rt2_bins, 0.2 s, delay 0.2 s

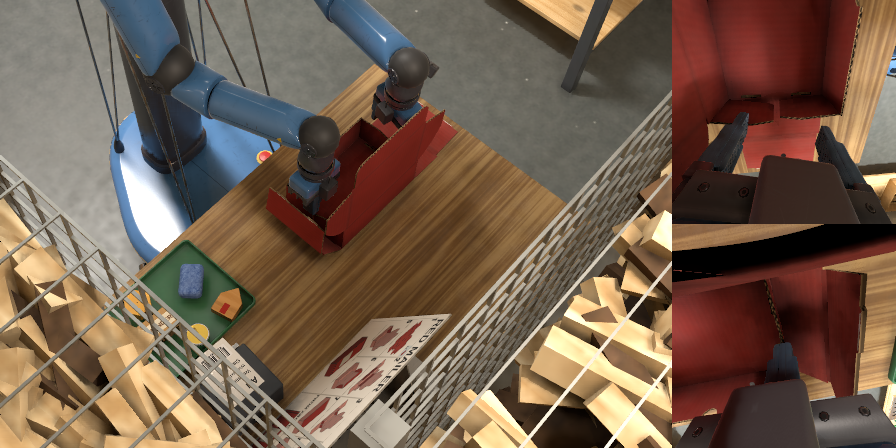R 502 -133 858, 0 -7 -100, 1 -100 7, 0. L 502 108 869, -9 2 -100, -97 21 9, 82. Base. Camera 1130 -845 2503, -30 38 -87, 74 67 4

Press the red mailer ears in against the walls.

0 127 128 129 128 128 128 255 129 125 123 127 113 144 64 128 128 128
